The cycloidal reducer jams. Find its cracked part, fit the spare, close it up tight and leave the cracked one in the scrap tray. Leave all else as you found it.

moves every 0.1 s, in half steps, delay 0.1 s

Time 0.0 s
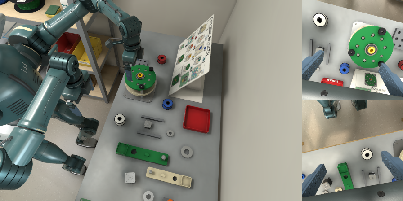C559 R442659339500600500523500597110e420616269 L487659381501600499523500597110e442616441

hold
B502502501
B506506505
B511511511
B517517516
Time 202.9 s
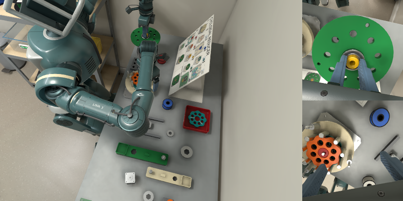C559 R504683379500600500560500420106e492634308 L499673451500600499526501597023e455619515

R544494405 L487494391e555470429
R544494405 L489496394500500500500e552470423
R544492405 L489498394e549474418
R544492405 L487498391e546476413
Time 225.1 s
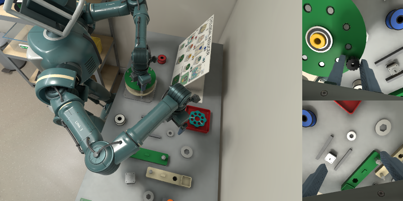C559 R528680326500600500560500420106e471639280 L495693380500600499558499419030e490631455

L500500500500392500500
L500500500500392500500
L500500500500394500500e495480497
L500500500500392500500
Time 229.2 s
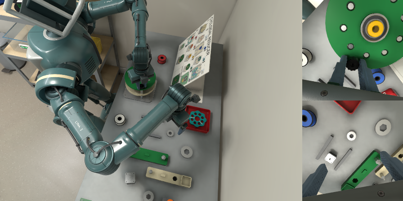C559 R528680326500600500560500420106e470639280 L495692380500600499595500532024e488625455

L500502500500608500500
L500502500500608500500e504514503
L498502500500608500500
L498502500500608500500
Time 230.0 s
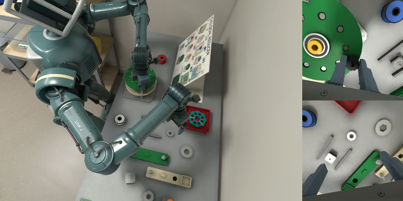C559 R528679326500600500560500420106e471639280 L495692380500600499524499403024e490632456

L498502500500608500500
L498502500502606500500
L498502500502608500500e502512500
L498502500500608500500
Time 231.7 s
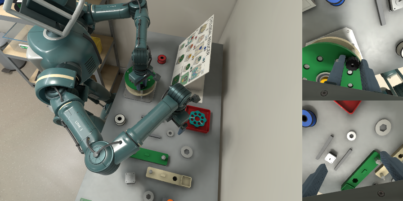C559 R528679326500600500560500420106e470639280 L495693380500600499434499425030e491636456

L500500500500394500500
L500500500500392500500e496482499
L500500500500392500500
L498500500500392500500
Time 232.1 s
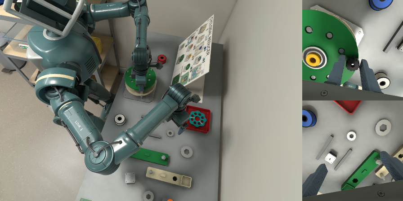C559 R528680326500600500560500420106e470639280 L495693380500600499511499401030e490633456

L500498500500392500500
L500498500500392500500e496482497
L500500500500392500500
L500502500500392500500e495480497
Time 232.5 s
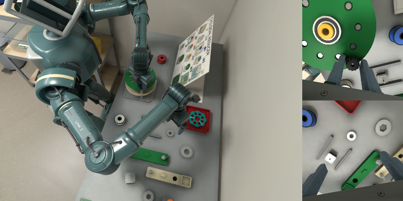C559 R528679326500600500560500420106e471639280 L495693380500600499580499440030e490629455

L500500500500394500500
L500500500500392500500
L500500500500392500500e495480497
L500500500500392500500
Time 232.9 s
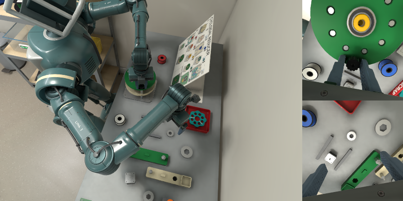C559 R528679326500600500560500420106e471639280 L495693380500600499598500518030e489626455

L500498500500392500500
L500500500500394500500e491476496
L500500500498394500500
L500500500498392500500
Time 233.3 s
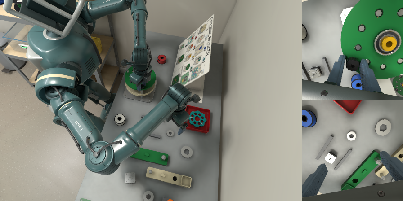C559 R528680326500600500560500420106e471639280 L495693380500600499553500585030e487621453

L500500500500392500500e489472492
L500500500500392500500
L500498500500392500500
L498500500500394500500e484472489
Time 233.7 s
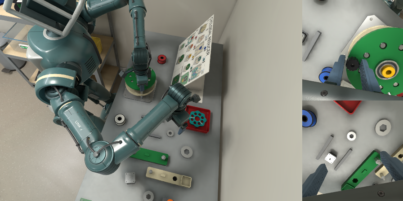C559 R528679326500600500560500420106e471638280 L495693380501600499474501596030e485615452

L500500500498394500500
L500500500498392500500e482468486
L500498500500400500500
L500500500500438500500
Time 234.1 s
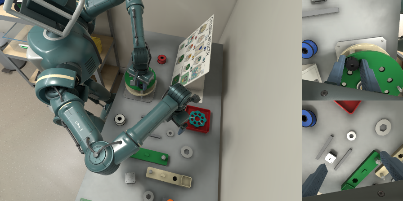C559 R528679326500600500560500420106e471639280 L495693380500600499411501546030e481609449

hold
hold
L500498500500500500500
hold
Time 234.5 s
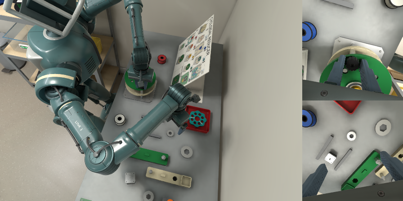C559 R528679326500600500560500420106e471639280 L495693380501600499402501520030e480607448

L500500500500500500489
hold
hold
hold
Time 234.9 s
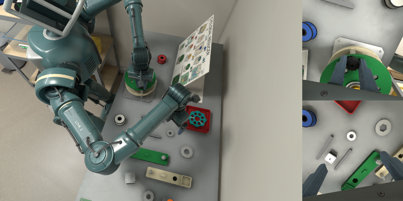C559 R528679326500600500560500420106e470639280 L495693380501600499402501520023e480607448

L498500500500508500500
L498500500500546500494
L498500500500588500500e514524511
L498500500502606500500
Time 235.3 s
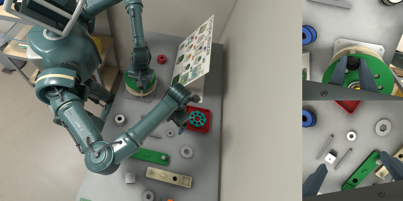C559 R528680326500600500560500420106e471639280 L495693380501600499406501534023e481608449

L498500500502608500500
L500500500500608502500e516530511
L500500500500608502500
L500502500500608500500
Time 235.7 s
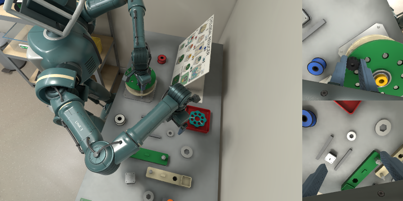C559 R528679326500600500560500420106e470639280 L495693380501600499461501592023e484614452

L500502500502606500500e511526506
L500502500502608500500
L500502500500608500500e507520506
L500502500500608500500
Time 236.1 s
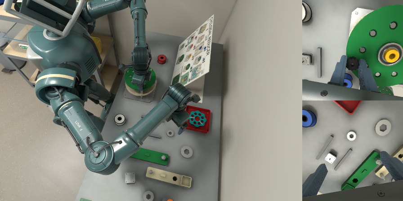C559 R528679326500600500560500420106e470639280 L495693380500600499541501591023e487621454

L500502500502606500500
L500502500502608500500e506518499
L500502500500608500500
L500502500500608500500
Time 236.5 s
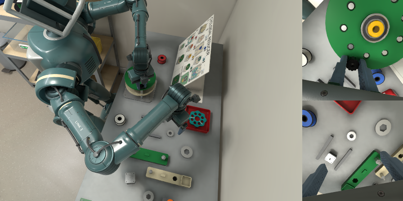C559 R528679326500600500560500420106e471639280 L495693380500600499595500532023e488625455

L500502500500608500500e504516499
L498502500500608500500
L498502500500608500500
L498502500500606500500
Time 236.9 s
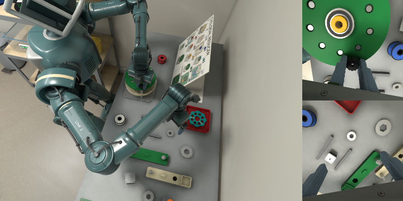C559 R528679326500600500560500420106e471639280 L495693380500600499588499452023e489629455

L498502500500608500500e502510498
L498502500500608500500
L498502500500608500500
L498502500500608500500
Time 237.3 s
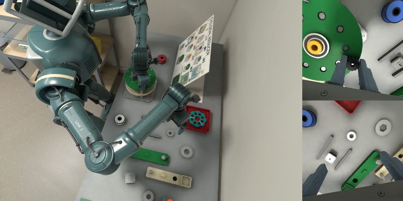C559 R528679326500600500560500420106e471639280 L495693380500600499525499403023e490632456

L498502500500608500500e502510500
L498502500502608500500
L498502500502608500500
L498502500500608500500e502512502
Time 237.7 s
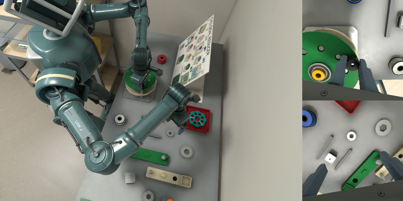C559 R528679326500600500560500420106e470638280 L495693380500600499445499416023e491635456

L498502500500600500510
L498502500500562500507
L500502500500522500500
hold
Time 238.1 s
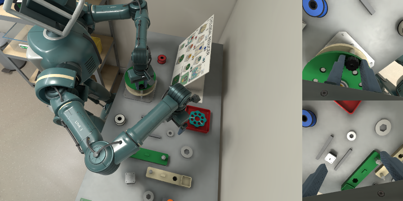C559 R528680326500600500560500420106e470639280 L495693380500600499405500469030e491638456

hold
hold
L500498500500454500500e498488498
L500498500500408500500
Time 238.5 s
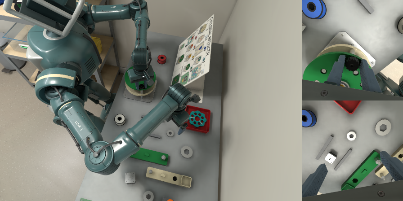C559 R528679326500600500560500420106e470639280 L495693380500600499406500466030e491638456

L500500500500392500500
L500500500500392500500e498488500
L500500500500392500500
L500500500500394500500
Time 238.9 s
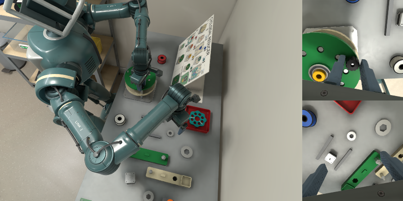C559 R528679326500600500560500420106e470639280 L495693380500600499460499408030e491635456

L500500500500394500500e498488502
L500500500500392500500
L500500500500392500500e496482499
L500500500500392500500
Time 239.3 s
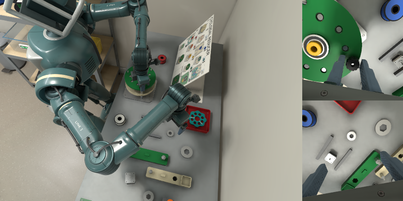C559 R528679326500600500560500420106e471639280 L495693380500600499540499408030e490633456

L500500500500392500500
L500500500500392500500e496482499
L500500500500392500500
L500498500500392500500
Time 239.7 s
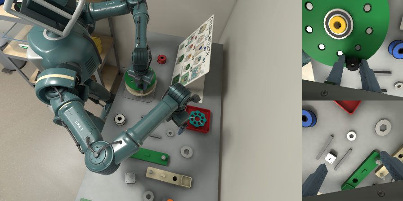C559 R528679326500600500560500420106e471639280 L495693380500600499595500468030e489629455

L500500500500392500500e495482497
L500500500500394500500
L500500500500394500500
L500500500500392500500e493476496
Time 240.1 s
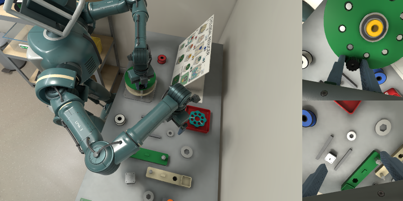C559 R528680326500600500560500420106e471639280 L495693380500600499588500547030e488625455

L500500500500392500500
L500500500500392500500
L500500500500392500500e491476494
L500500500498394500500
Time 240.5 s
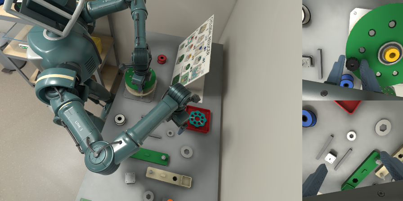C559 R528679326500600500560500420106e471639280 L495693380500600499525501597030e487621453

L498498500498394500500e487472491
L500498500500392500500
L500500500500392500500
L500500500500392500500e484470487
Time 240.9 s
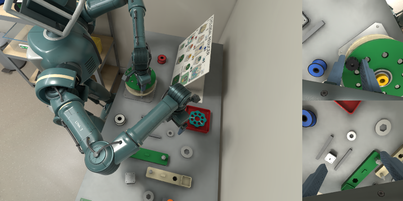C559 R528680326500600500560500420106e471639280 L495693380500600499446501584030e484615452

L500500500500392500500
L500500500500400500500
L500500500500440500500
L500500500500480500500
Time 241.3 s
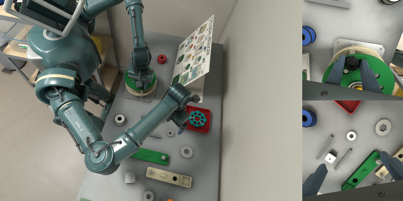C559 R528679326500600500560500420106e471639280 L495693380500600499403500524030e481609449

hold
hold
L500500500500500500484
hold
hold
